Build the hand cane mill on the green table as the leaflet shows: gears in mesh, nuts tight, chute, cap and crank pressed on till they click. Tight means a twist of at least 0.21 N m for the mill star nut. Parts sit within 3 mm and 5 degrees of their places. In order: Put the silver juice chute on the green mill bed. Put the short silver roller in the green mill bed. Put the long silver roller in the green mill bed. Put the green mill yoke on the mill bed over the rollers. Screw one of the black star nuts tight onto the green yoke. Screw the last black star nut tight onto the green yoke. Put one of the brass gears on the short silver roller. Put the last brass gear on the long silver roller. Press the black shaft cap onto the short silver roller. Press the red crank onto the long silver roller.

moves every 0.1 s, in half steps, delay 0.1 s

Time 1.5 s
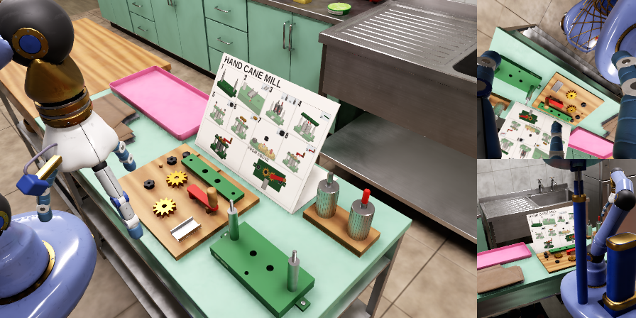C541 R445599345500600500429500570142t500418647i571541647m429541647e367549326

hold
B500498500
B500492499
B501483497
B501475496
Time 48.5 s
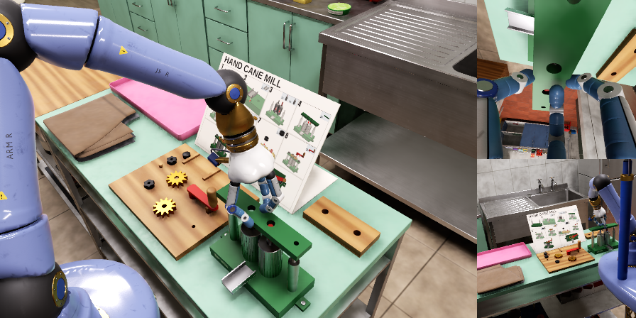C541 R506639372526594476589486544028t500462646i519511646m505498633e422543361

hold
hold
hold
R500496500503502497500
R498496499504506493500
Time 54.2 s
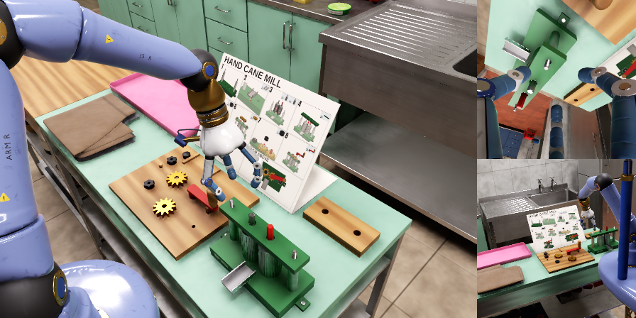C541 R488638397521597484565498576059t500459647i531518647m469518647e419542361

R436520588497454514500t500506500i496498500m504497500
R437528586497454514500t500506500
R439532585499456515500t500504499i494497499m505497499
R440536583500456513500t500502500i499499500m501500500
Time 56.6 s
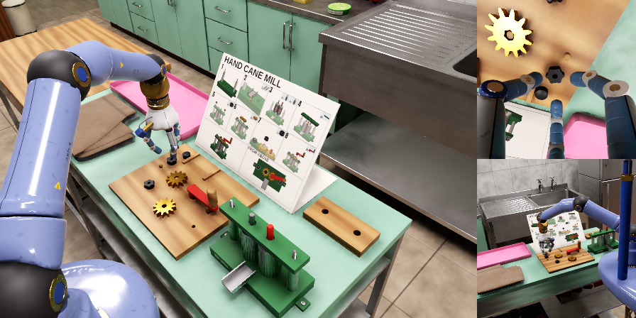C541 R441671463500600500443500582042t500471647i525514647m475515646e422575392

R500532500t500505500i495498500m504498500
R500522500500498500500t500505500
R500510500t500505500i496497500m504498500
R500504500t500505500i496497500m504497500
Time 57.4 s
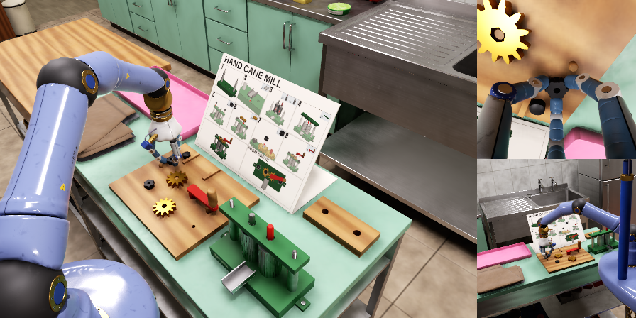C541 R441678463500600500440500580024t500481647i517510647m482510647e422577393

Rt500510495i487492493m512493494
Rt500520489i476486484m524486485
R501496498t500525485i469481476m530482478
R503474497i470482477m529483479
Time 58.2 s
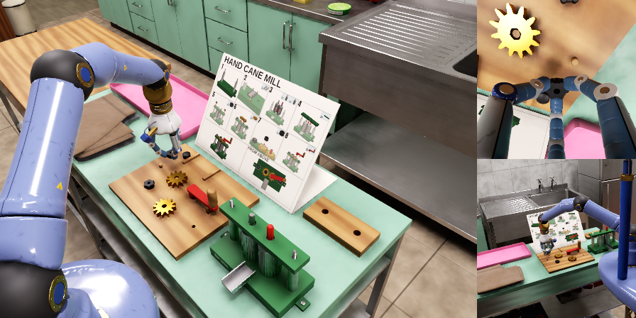C541 R443668459500600501437499578019t500483646i515509646m484509646e422567387

R549448424498476499500t500521488i475484482m525486483
R553452419498476499500t500523487i473483480m527485481
R553456419497474501500t500524486i471482479m528484480
R554456417497472501500
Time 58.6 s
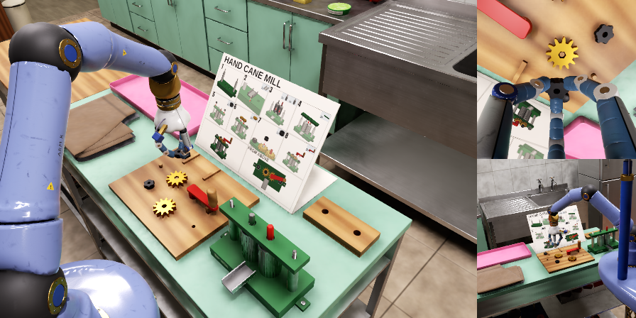C541 R452658445500600501426499567019t500483646i515509646m485509646e426556378

R554456417498472499500i472482478
R551456418498474499500
R553456419498474499500
R554458417498472499500
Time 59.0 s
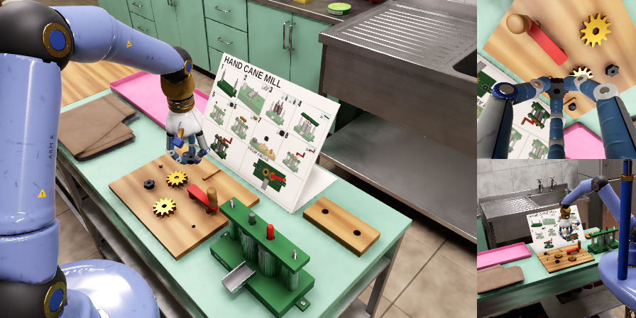C541 R465647425500600501413499549019t500483646i515509646m485509645e432543360

R554460417498472499500e507470443
R554460417497474501500
R554462417497472501500
R555476419498472499500
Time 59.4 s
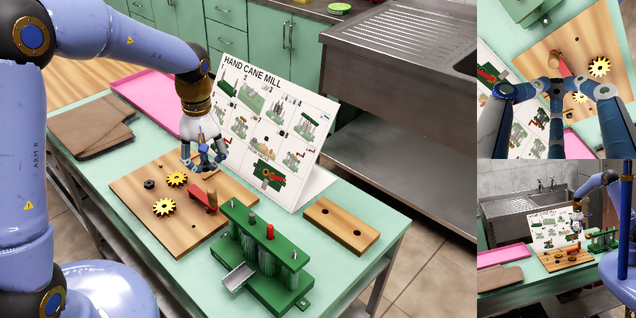C541 R476639408499600501405499530019t500483646i515509646m485509645e434537347

R552492423498472499500
R543510436498476499500
R534522450498480499500
R521524469498486499500
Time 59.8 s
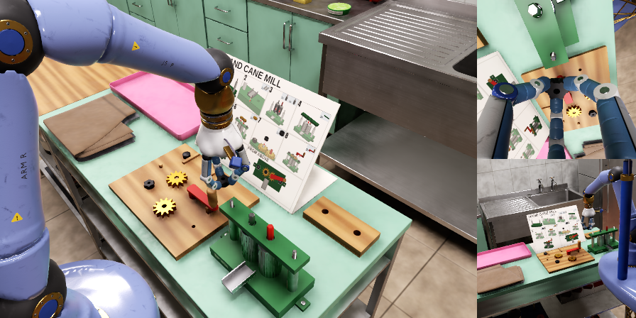C541 R485638393499600501401499513019t500483646i515509646m485509645e435535342

R510522482498490499500
R504512493t500519490i478485485m522487486
Rt500517491i481486487m520488488
hold
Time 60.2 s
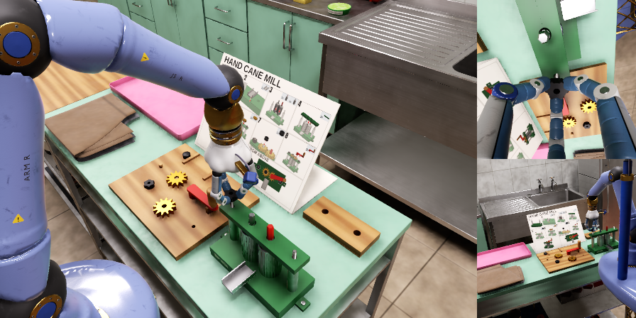C541 R488642389499600500400499505019t500483646i515509646m485509646e437536342

R500500500
R500500500500498500500
R500500500500486500500
R500502500500474500500
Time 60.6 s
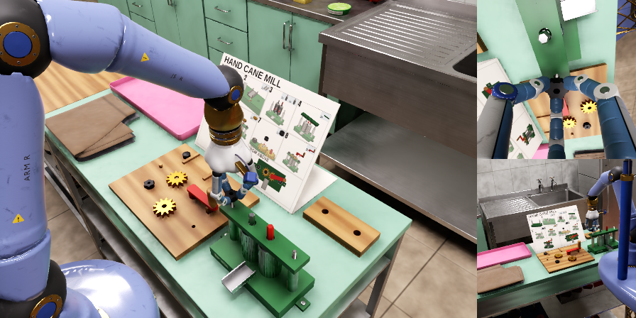C541 R488642389500600500400500504019t500483646i515509646m485509646e437536342

R498502499500468500500
R498502499500470500500
R500504500500482500500t500519490i479485485m521487486
R501508498t500517491i480486487m520488488
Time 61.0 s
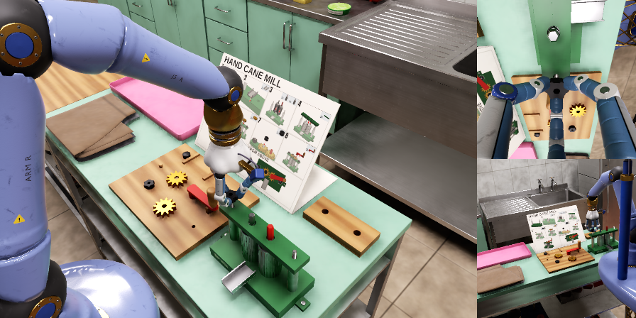C541 R488643389500600499402500481019t500483646i515509646m485509646e438536342

R500508500
R500508500
R500508500
R500508500
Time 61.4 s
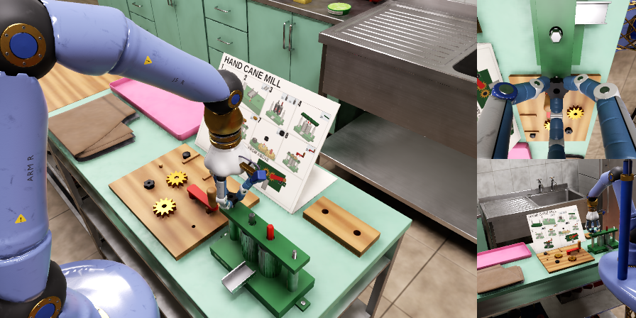C541 R488645389500600499402499481019t500483646i515509646m485509646e439536343

R500506500
R500506500
R500506500
R500506500
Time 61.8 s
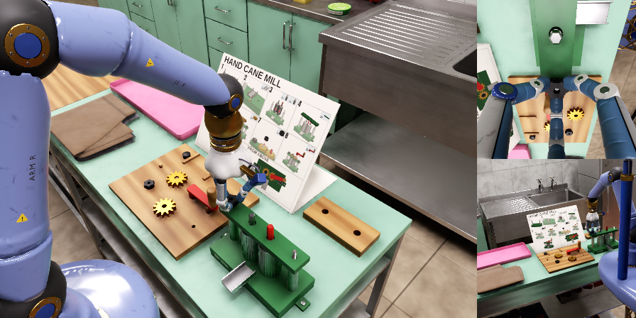C541 R488646389500600499402499481019t500483646i515509646m485509646e439537344

R500506500502498501500
R500506500
R500506500500500500500t500520489i477484484m522485485
R499508502t500522488i475482482m525484483
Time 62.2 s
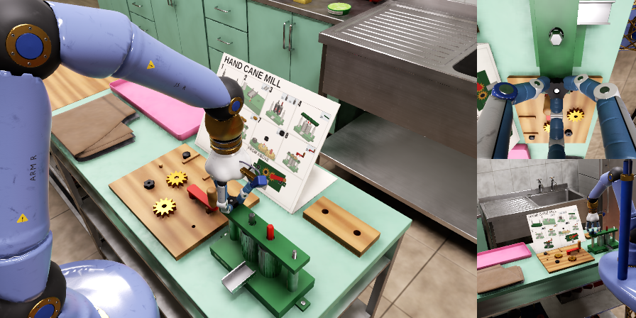C541 R488647389500600500402500480019t500483646i515509646m485509646e439537344

Rt500524486i472481479m527482480
R500500500
hold
hold
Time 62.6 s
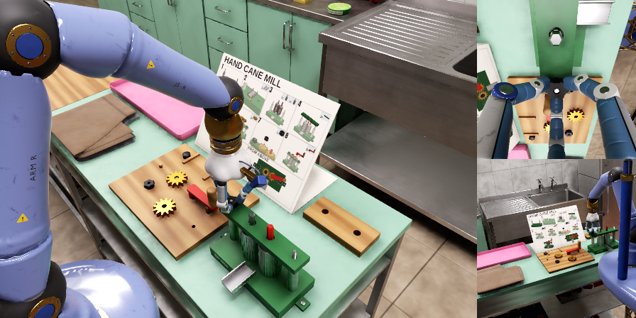C541 R488647389500600500402500480019t500483646i515509646m485509645e439537344

hold
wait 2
R500500500500548500500t500518490i478485485m521486486
R500502500500596500500t500506497i492495496m508495496
R498502499500614500500t500499500i500501500m499500500
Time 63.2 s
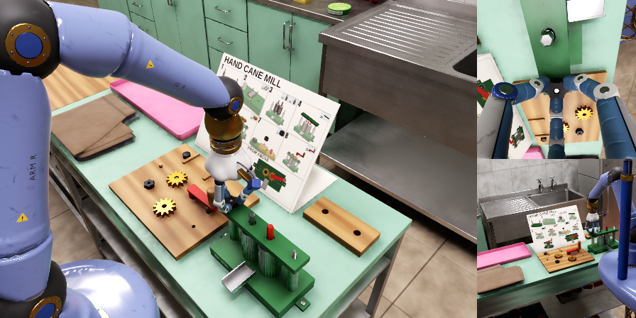C541 R488647389500600500400500504019t500483646i515508646m485509645e439537344

R500502500500618500500
R500502500500616500500i499500500
R500502500500616500500m501499500
R500502500500618500500e485504518
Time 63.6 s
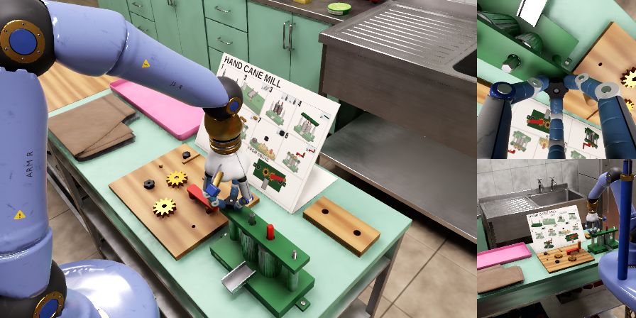C541 R488647388500600500447500585023t500481646i517509647m483510646e437537346

R500502500500618500500t500502499
R500500500500616500500t500503499i497499499m502498499
R500500500502616501500
R500502500502618501500
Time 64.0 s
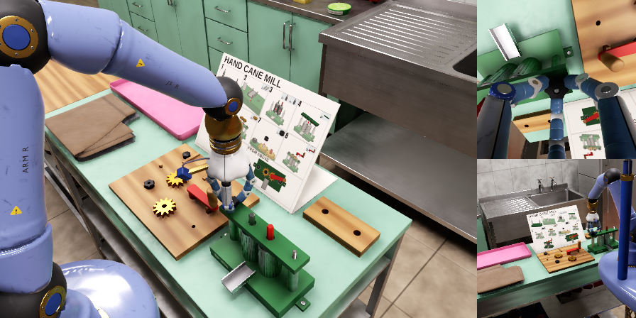C541 R488647388500600500521500598023t500481646i517509647m483510646e434538349

R500500500500618500500t500504499i496499499e482506521
R499500502500618500500i496499498m503498499
R499500502500614500500m503497499
R500500500500616500500i496498498
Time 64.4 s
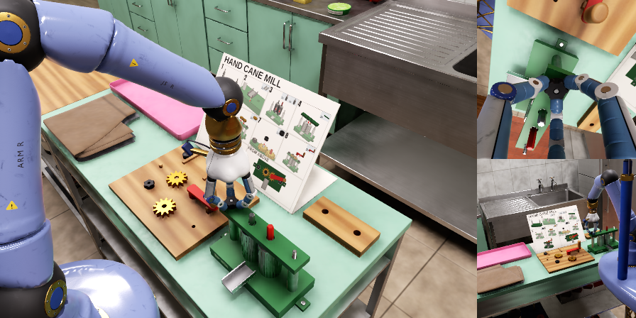C541 R488647388500600500589499547022t500481646i516510646m483510646e431539353

R500500500500616500500t500504498m503497498e478512526
R500500500500616500500m504497498
R500500500500616500500i495498498
R500500500500618500500t500505498i495497498
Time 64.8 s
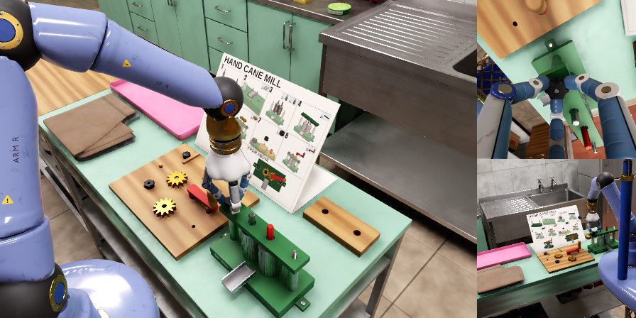C541 R488647388500600500588500452022t500482646i517510646m484510646e425541359

R500502500500616500500m504496498e471520537
R500500500500616500500
R500500500498616499500i494497498
R500500500498616499500m504496497
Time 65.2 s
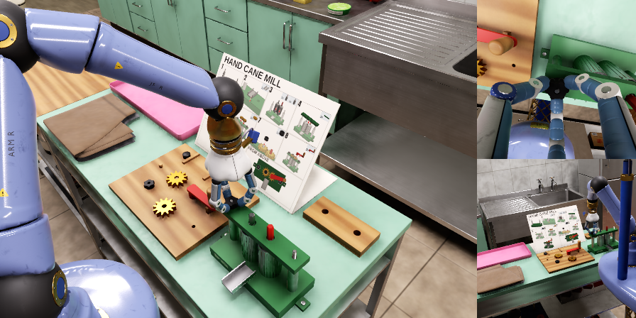C541 R488647388500600500520500402022t500482646i517510646m484510646e420546367

R500500500500608500500t500502499i497498498m502497498
R500500500500570500500t500494499i503502498m495501498
R500500500500530500500t500491499i506503498m492502499
R500500500500504500500t500490500i507505499m491503500
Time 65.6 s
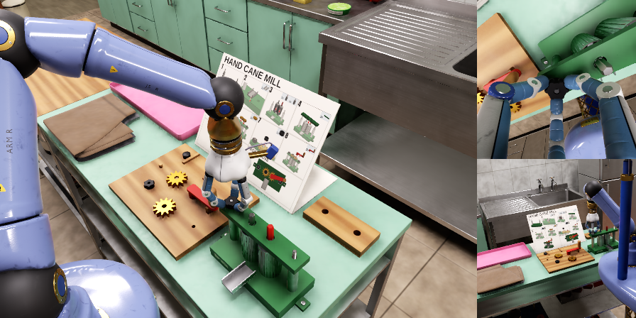C541 R488647389500600500467500406029t500477645i519511645m480511644e416550372

R498500499500488500500t500494501i506504501m494504501
R500500500500448500500m498503502
R500498500500406500500i502501502e518476472
R501498498500386500500
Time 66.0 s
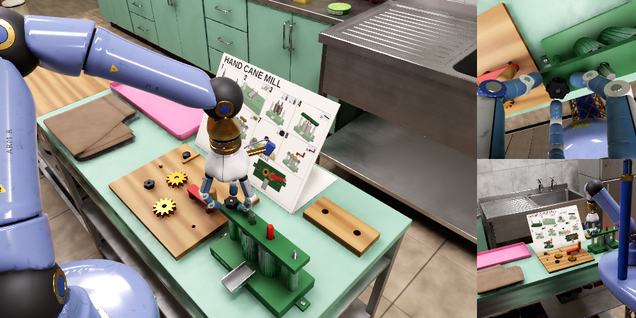C541 R488647389500600500503500400043t500471646i525515646m475515646e418547369

R500498500500384500500
R500498500500384500500
R501496498500384500500
R501498498500384500500
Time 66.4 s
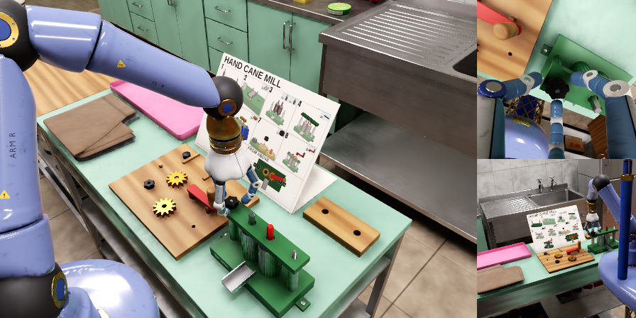C541 R488647388500600499571499430043t500471646i525515647m475515647e423543362

R500498500500386500500e522488474
R500498500502384501500
R500498500502386501500
R503498499500384500500
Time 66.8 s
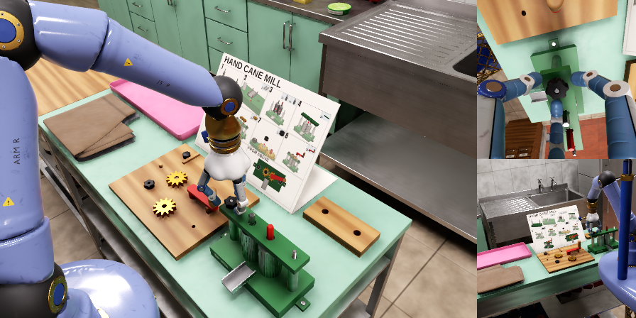C541 R488647388500600500600499509043t500471646i525515647m475515647e428540356

R500498500500384500500
R499498502500384500500
R500500500500386500500e512498489
R500500500500384500500
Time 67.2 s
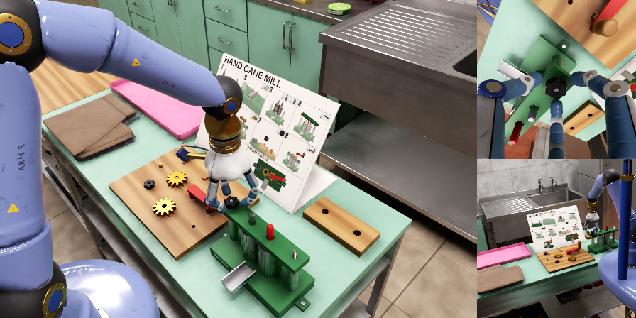C541 R488647388500600501557499582043t500471646i525515647m475515647e432538350

R500500500500384500500
R501500498500386500500
R500500500500386500500
R500500500498384499500
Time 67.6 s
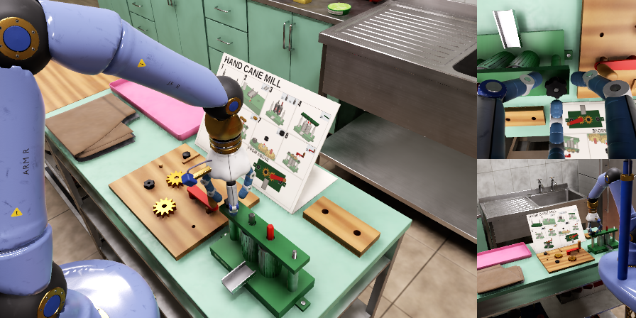C541 R488647388500600501464499593043t500471646i525515647m475515647e436537347

R500500500500384500500
R500500500500384500500
R500500500500386500500e506498494
R498500499500386500500
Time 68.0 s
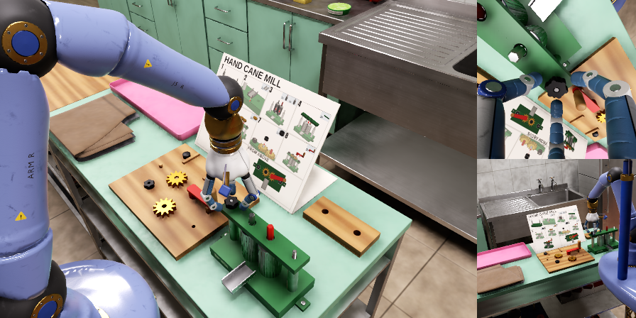C541 R488647389500600500406500533043t500471646i525515647m475515647e438537345

R500502500500392500500t500502501i497498500m502498500
R500500500500428500500t500507501i495497500m504497500
R500500500500470500500t500505500i495497500m504497500
R500500500500492500500t500506500i495497500m505498500
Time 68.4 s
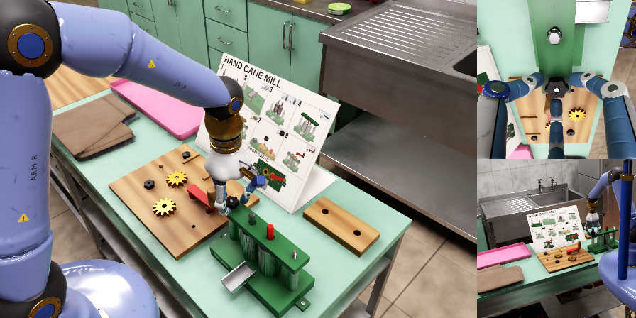C541 R488647389499600500402499481035t500475647i522513647m477513647e440537343

Rt500505500i495497500m505498500
Rt500503499i496498498m504498499
Rt500509496i488493494m511494495
R500500500500508500500t500501500i499499500m501499500
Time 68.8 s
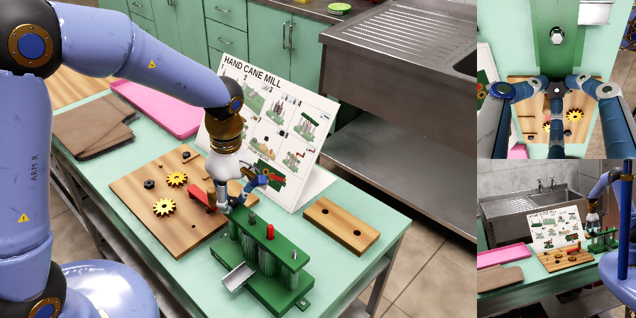C541 R488647389499600500402499479025t500480646i518510646m483510646e440537343

R500498500500550500500i499500500
R500498500500592500500t500503499i495498498m503498499
R500500500500612500500t500507497i490496496m508495496
R498500499500616500500t500505498i493497497m505496497
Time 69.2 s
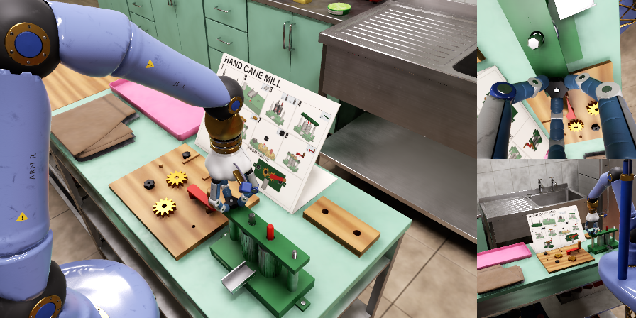C541 R488647389499600500403499524023t500481647i517509646m484510646e439537344

R498500499500618500500t500503498i495498498m503497498e484502516
R500500500500618500500t500502499i496499499m502498499
R500500500500616500500i497499499
R500500500500616500500t500504498i496498498m504498498
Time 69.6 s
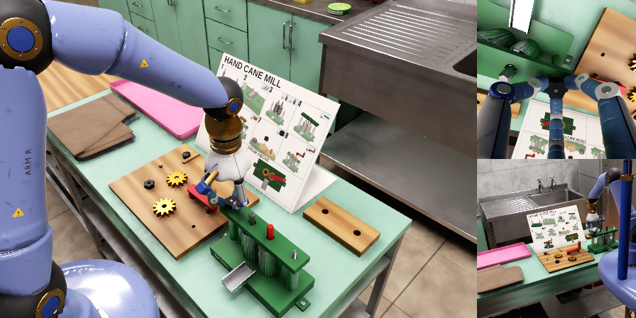C541 R488647389500600500457500590023t500480646i517509646m483509646e436537347

R500500500500616500500i495497497m505497498
R498500499500616500500
R498500499500618500500t500505498i493497497m506496497e481506519
R500498500500618500500t500507498i492496497m508495497
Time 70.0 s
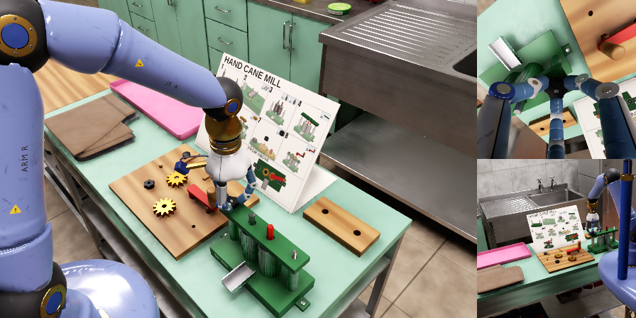C541 R488647388500600500551499586022t500481646i516509646m484510646e432538351

R499498502500616500500i491495496m509494496
R500500500500616500500m509495496
R500500500500616500500t500505498i493496497m507496497
R500500500500616500500t500504498i495497498m505497498e476510526
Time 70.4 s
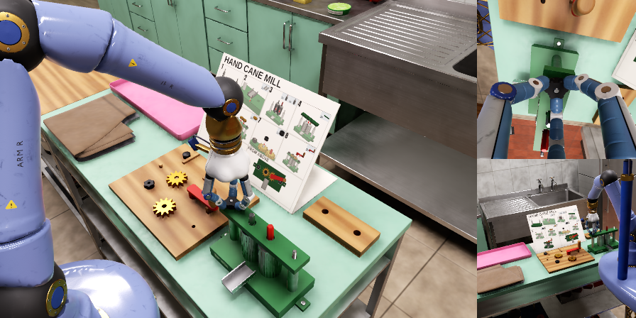C541 R488647388500600500599500516021t500481646i516509646m484509646e429539355

R500500500500616500500t500502499i497498499m503498499
R500500500500616500500i497499499m502498499
R500500500500616500500t500501499i498499499
R500500500500616500500m501498499e471520535
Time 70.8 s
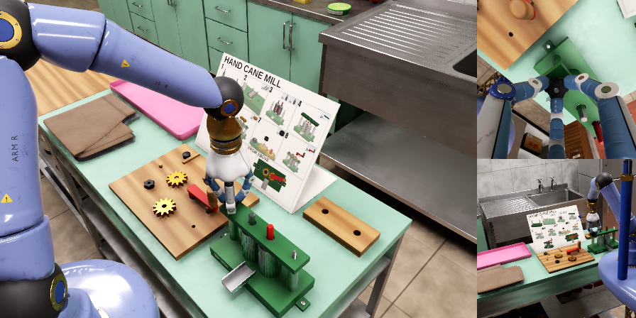C541 R488647388500600500576500435023t500481646i517509646m484510646e424542361

R500500500500616500500i498500499
R499500502500616500500t500503499i496499498m503498498
R500500500500616500500t500505498i494497497m506496497
R500500500498608499500t500504499m505496498
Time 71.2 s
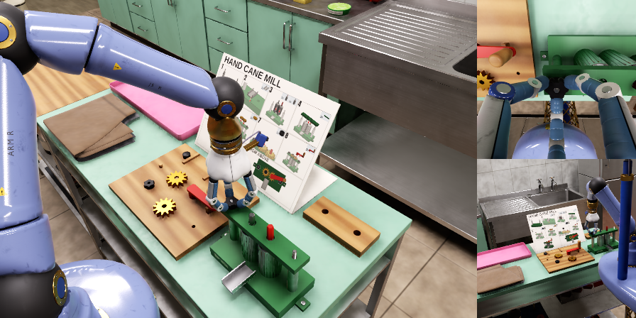C541 R488647388500600500510500400023t500481646i517510646m484510646e420546367

R500500500498572499500t500501500i498499500m501499500
R500500500500528500500t500499500i501501500m499500500
Rt500498500i501501500m498501500
R500500500500488500500t500497500i502501500m497501500
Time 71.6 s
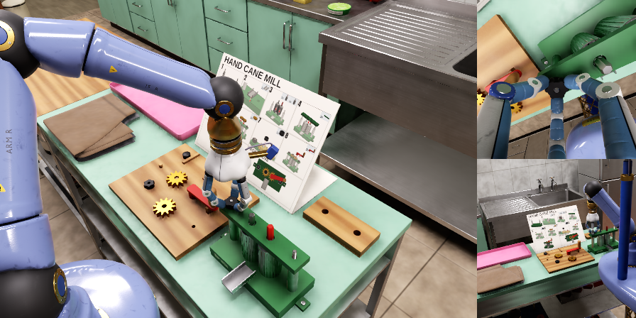C541 R488647388500600500467500406025t500480646i518510646m483511646e416550372

R500500500500448500500t500497500i502502500m497501500e507488485
R500498500500406500500t500494500i506503500m495503500
R501498498500386500500t500494500i507504500m494503500
R500498500500384500500t500495500
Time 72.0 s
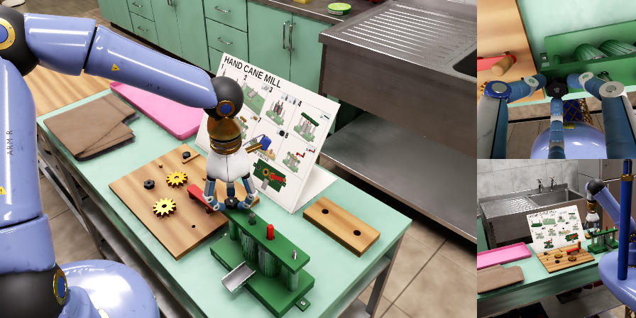C541 R488647388500600499525500403036t500474646i523513646m478513646e420546366

R500498500500384500500i502502500
R500498500500384500500
R500498500500386500500e522482472
R500498500502386501500
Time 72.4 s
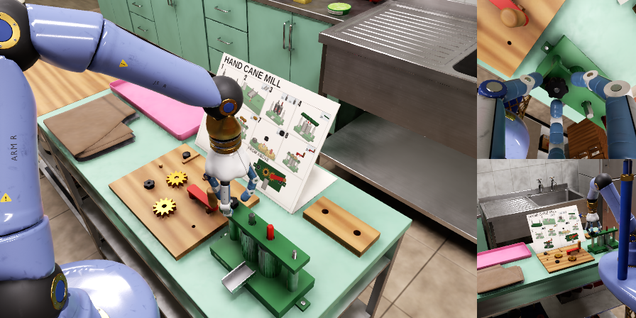C541 R488647388500600499585499447042t500471646i525515646m475514646e424542360

R500498500502384501500
R501498498500384500500
R500498500500384500500
R500498500500384500500e514496484
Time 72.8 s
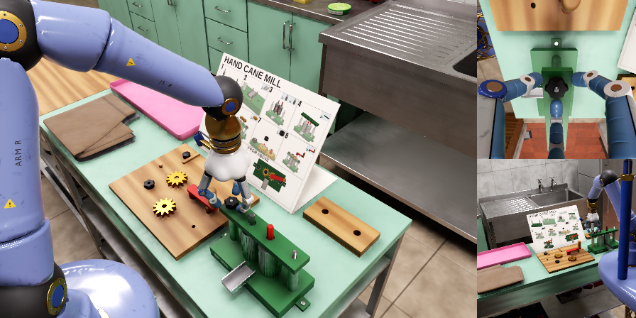C541 R488647388501600500595499531042t500471646i525515646m475514646e429539354

R500498500500386500500
R500500500500386500500
R500500500500384500500
R500500500500384500500
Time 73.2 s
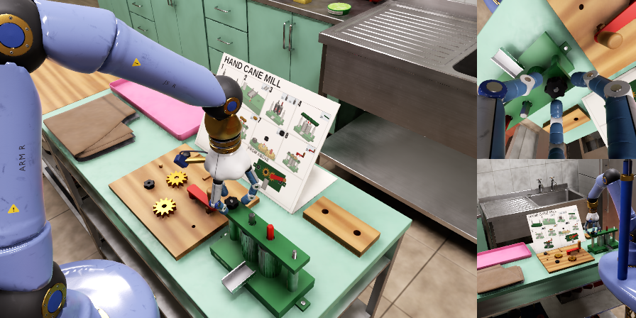C541 R488647388500600501528499596042t500471646i525515646m475514646e433537349

R500500500500384500500
R500500500500384500500
R500500500500384500500
R501500498500386500500e508500494
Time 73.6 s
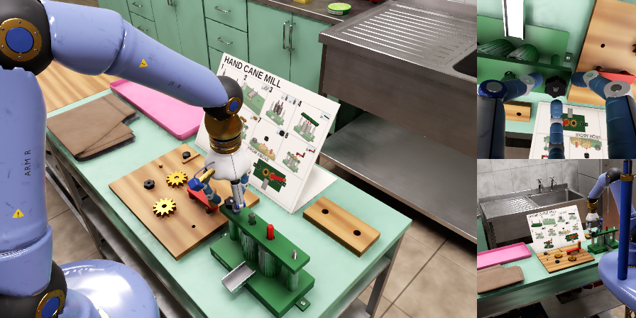C541 R488647389500600501454499589042t500471646i525515646m475514646e436537347

R500502500500384500500
R500502500500384500500
R501500498500384500500
R500500500500392500500t500502500i498498500m502499500
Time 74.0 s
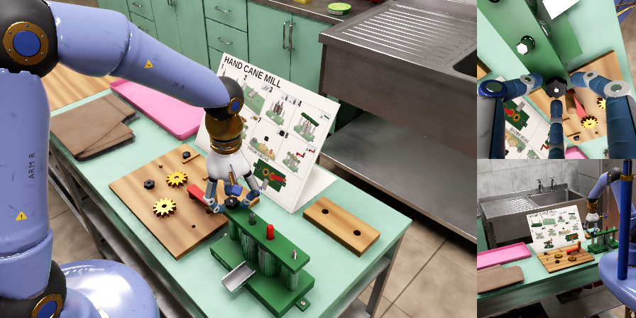C541 R488647389499600500403499523042t500471646i525515646m475514646e438537345

R500500500501430498500t500507500i493496500m504498500
R500500500500472500500t500504500i495497500
R498500499500492500500t500504500i496498500m504498500
R500500500t500504500i496498500m504498500
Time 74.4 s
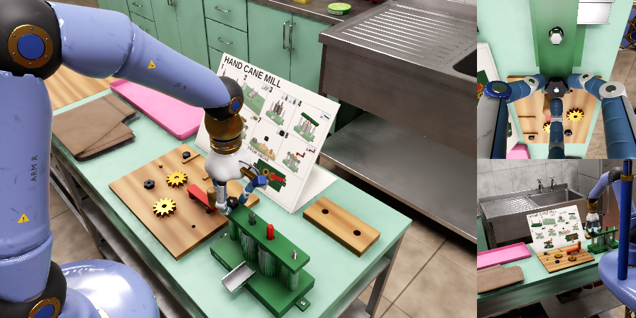C541 R488647389499600500402499479032t500476646i520512646m478513646e440537343

Ri497498500m503498500
Rt500501500i497498499m502498499
R500500500500510500500t500506497i491494495m509495496
R500500500500550500500t500505498i492495496m507496497
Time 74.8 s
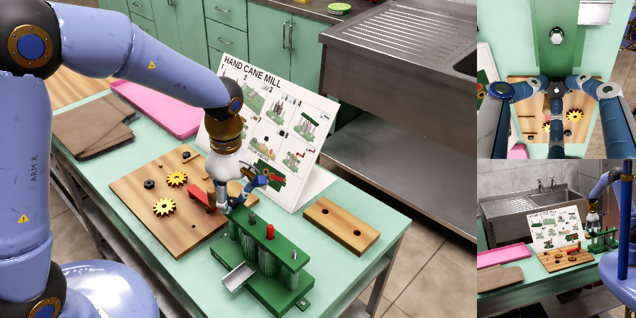C541 R488647389500600500402500480025t500479646i518510646m482510646e440537343

R500500500500592500500t500505498i492496497
R500500500500612500500t500506498i490495496m507495497
R500500500500614500500t500508497i489494495m509494496e486502516
R500500500500616500500t500509496i488494494m510494495
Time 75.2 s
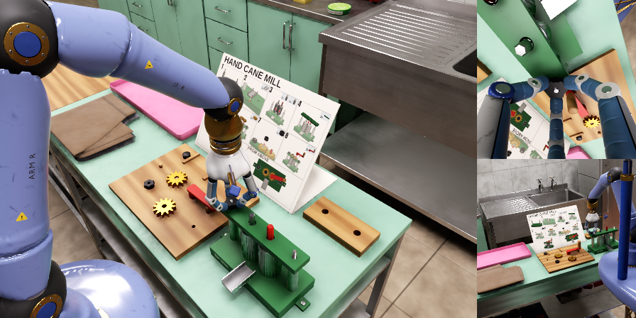C541 R488647389500600500416500554021t500481645i516509646m484509645e438537345

R500500500500618500500i488493493m511494494
R500498500500616500500t500509496i487493493m511494494
R500498500500616500500i488493494
R500498500500616500500i488494494m510494495
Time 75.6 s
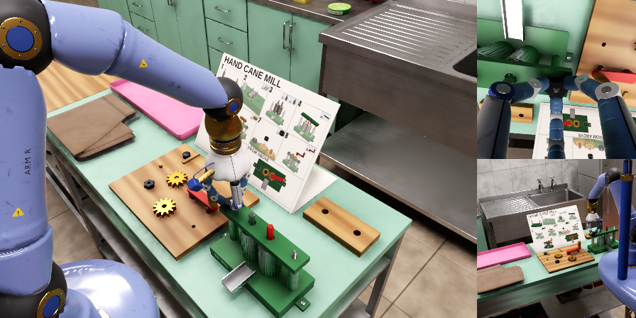C541 R488647389500600500477500597021t500481645i516509645m484509645e436537347

R500498500500616500500e483504518
R500498500500616500500
R500498500500616500500
R500500500500618500500t500508497i489494495
